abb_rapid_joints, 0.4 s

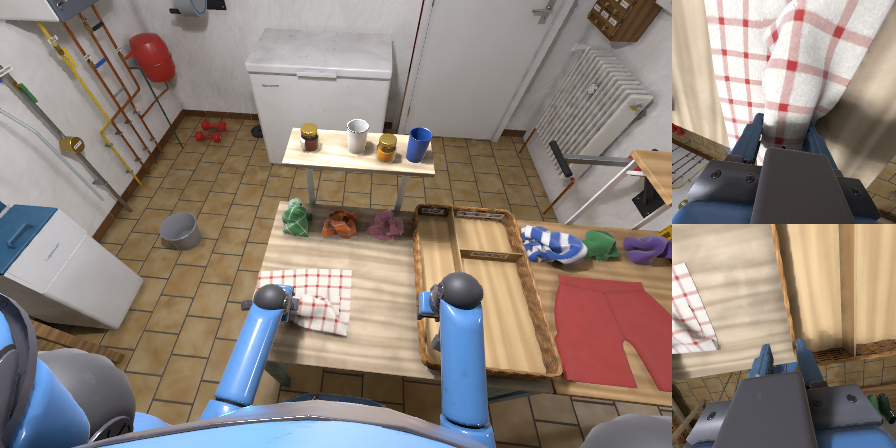R joints -2 -12 125 0 -105 3, 377 -205 172, 14 0 -99, -1 -100 0, 34. L joints -6 -14 101 -2 -70 -83, 411 186 41, 30 0 -95, -95 0 -30, 56. Torso joints 802. Base. Head 6 54. Camera 104 8 918, 58 6 -81, 10 -99 0
T_ROB_R: MoveAbsJ [-2.4,-12.3,125.3,-0.4,-105.0,2.6], vmax, fine, tool0;
T_ROB_R: g_MoveTo 34.5;
T_ROB_L: MoveAbsJ [-6.5,-13.8,101.4,-2.2,-70.2,-83.2], vmax, fine, tool0;
T_ROB_L: g_MoveTo 55.5;
Set_torso [801.8];
Set_base [0.0,0.0,0.0];
Set_head [5.7,54.2];

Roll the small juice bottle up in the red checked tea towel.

T_ROB_R: MoveAbsJ [-2.3,-12.4,125.3,-0.4,-104.9,2.6], vmax, fine, tool0;
T_ROB_L: MoveAbsJ [-6.9,-16.7,105.7,-1.9,-73.8,-82.9], vmax, fine, tool0;
T_ROB_L: g_MoveTo 49.6;
Set_base [-0.1,-0.1,0.0];
